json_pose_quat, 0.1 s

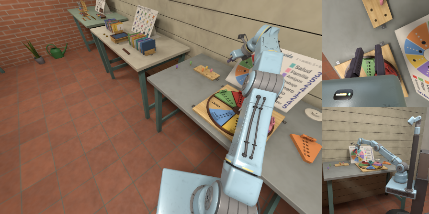R 800 -127 1061, 43 30 -85, 56 -83 0, 27. Base. Camera 17 197 1448, 64 11 -76, 16 -99 0
{"arm": {"position": [0.800, -0.127, 1.061], "rotation": [0.081, -0.920, -0.280, -0.260], "gripper": 0.027}, "base": [0.000, 0.000, 0.000]}

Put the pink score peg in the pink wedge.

{"arm": {"position": [0.852, -0.111, 1.047], "rotation": [0.066, -0.921, -0.185, -0.338]}}
